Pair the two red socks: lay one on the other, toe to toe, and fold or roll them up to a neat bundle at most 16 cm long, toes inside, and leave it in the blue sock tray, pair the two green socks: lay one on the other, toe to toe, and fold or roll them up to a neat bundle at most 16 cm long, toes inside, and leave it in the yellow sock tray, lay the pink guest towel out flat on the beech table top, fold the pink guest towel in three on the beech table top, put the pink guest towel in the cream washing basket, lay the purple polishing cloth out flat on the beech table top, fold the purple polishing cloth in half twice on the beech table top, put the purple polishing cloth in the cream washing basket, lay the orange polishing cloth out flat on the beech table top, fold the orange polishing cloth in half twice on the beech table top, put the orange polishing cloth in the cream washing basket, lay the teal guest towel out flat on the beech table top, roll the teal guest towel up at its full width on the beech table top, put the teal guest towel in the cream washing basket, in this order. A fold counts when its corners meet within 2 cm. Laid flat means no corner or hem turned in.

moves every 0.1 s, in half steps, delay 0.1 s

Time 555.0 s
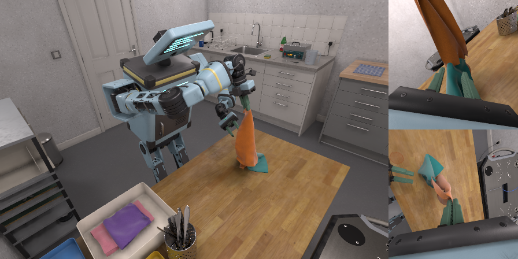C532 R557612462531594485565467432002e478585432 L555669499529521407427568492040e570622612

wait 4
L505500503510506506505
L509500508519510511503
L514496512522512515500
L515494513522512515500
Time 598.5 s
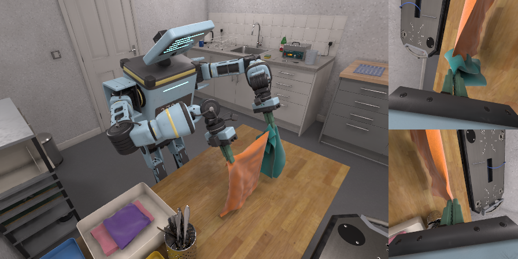C532 R529630396536588469562453437002e436600400 L586632453528588462436546561004e581586550

hold
hold
hold
hold
hold
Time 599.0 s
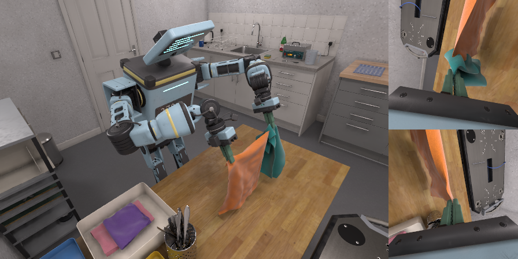C532 R529630396536588469562453437002e436600400 L586632453528588462436546561004e581586550

hold
hold
hold
hold
R498502499502500504500 L501502503508498498500
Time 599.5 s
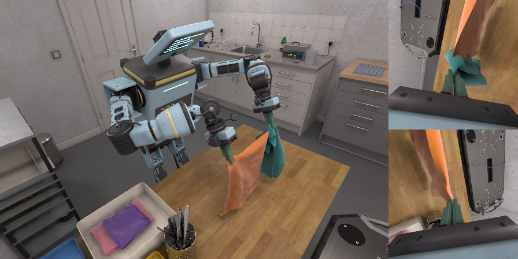C532 R529630396536588469562453437002e436600400 L586632453528588462436546561004e581586550

R497504501507500508500 L503504506518498497500
R496506502507500511500 L503506506521498496500
R498506503507500511500 L503506506521498496500
R497508505507500511500 L503506511521498496500
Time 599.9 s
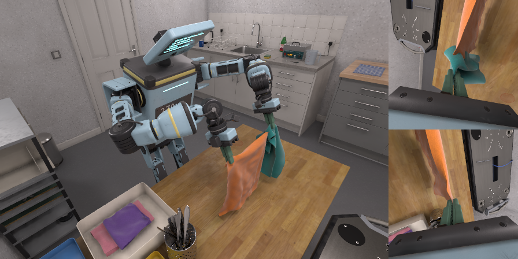C532 R529631397531591473564459435002e438600401 L586633454530592473436540565004e580585546

R496508502507500511500 L505506512521498496500
R496508502507502511500 L505508512523498497500e486486471
R496508502507500511500 L503508511523498497500
R496506502507500511500 L501506510523498497500
